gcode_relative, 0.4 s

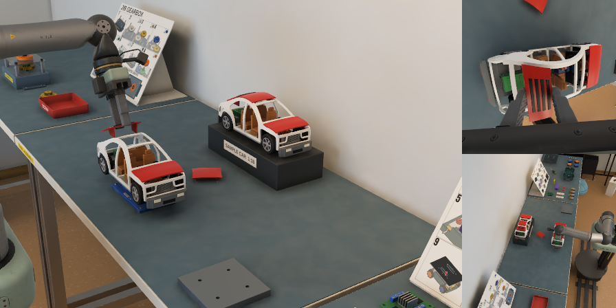R 458 260 155, -1 -45 -89, 1 -89 45, 37. Base. Camera -78 -1051 671, 50 77 -39, 84 -54 0

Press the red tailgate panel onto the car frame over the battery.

G91 G1 X0.3 Y0.7 Z-14.4 A-0.5 B-0.8 C0.0 S26.5
